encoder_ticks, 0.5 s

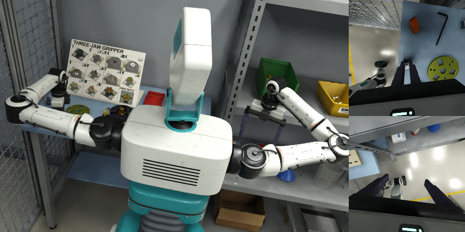R joints 107 72 -83 121 -73 107 -109, 349 -320 182, 0 0 -100, -34 -94 0, 128. L joints 114 87 -119 89 -89 85 -73, 382 565 29, 0 0 -100, 96 28 0, 15. Torso joints 346. Base. Camera -704 -27 969, 81 5 -58, 15 -98 12
3268,2871,1104,3422,1220,3270,809,128,3347,3043,691,3059,1034,3013,1223,15,346,0,0,2048

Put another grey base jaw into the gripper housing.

3268,2870,1104,3421,1220,3270,809,128,3375,3004,746,3088,1055,3095,1322,0,346,0,0,2048
